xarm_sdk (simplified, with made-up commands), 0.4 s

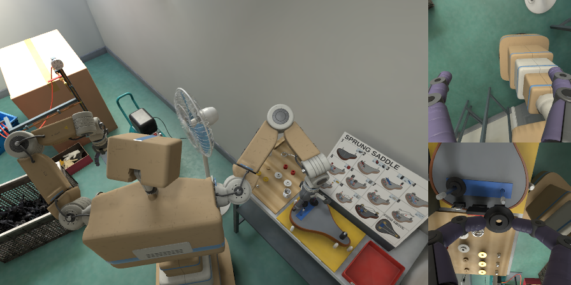R 39 -574 157, 0 0 -100, -58 82 0, 30, tips 0 -24 130, 0 22 131. L 330 238 264, 0 0 -100, 0 -100 0, 126, tips 0 75 146, 0 -74 147. Base. Camera -414 -196 1203, 63 -3 -77, -13 -99 -7
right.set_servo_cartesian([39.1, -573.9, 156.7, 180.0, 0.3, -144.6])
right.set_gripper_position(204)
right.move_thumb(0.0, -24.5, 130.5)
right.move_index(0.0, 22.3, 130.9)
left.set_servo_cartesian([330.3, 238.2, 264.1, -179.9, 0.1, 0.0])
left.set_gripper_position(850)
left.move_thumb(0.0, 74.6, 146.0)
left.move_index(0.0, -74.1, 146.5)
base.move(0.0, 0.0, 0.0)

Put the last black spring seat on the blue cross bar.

right.set_servo_cartesian([25.3, -578.8, 136.6, 180.1, 0.0, -146.9])
right.set_gripper_position(101)
right.move_thumb(0.0, -17.6, 127.3)
right.move_index(0.0, 12.1, 126.6)
left.set_servo_cartesian([331.0, 237.8, 263.9, -179.9, 0.1, 0.0])
base.move(0.0, 0.1, 0.0)
